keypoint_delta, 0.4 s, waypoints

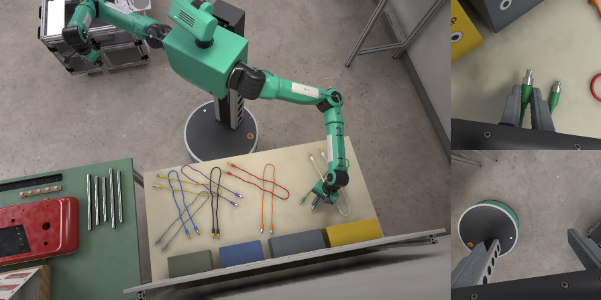R -643 1171 857, 0 100 0, -85 0 53, 110. L 403 1478 258, -28 88 -38, -80 1 60, 14. Base. Camera 1546, -3 94 35, 100 3 0

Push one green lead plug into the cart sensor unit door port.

R500500500500500500500500500 L543466503557502467543502501 B500500500
